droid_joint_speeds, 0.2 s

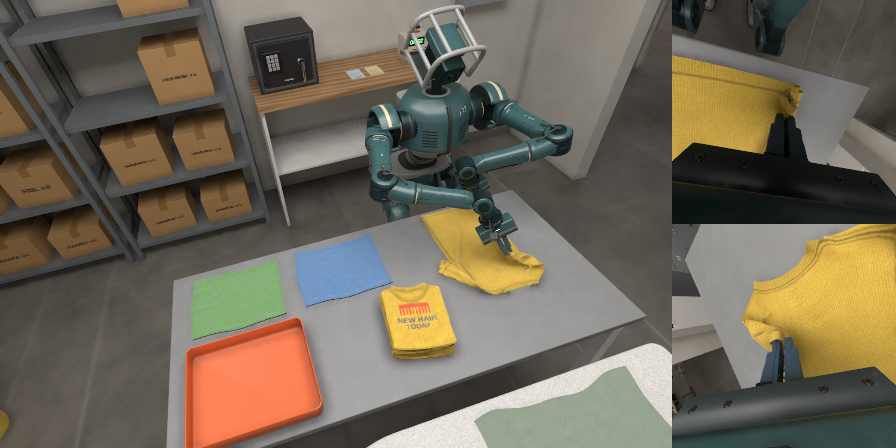R joints 87 22 -95 87 -102 54 -97, 553 19 866, 32 40 -86, -16 -87 -46, 4. L joints 91 12 -104 118 -88 99 -72, 291 71 841, -2 39 -92, -3 92 39, 3. Torso joints 326. Base. Camera 1247 -665 1818, -72 14 -68, 27 96 -9

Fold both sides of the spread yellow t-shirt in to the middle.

[-0.12, 0.15, 0.00, 0.06, -0.03, -0.13, 0.06, 1.00, -0.02, -0.20, -0.14, -0.14, -0.03, 0.00, 0.07, 1.00, 0.022, 0.000, 0.000, 0.00]
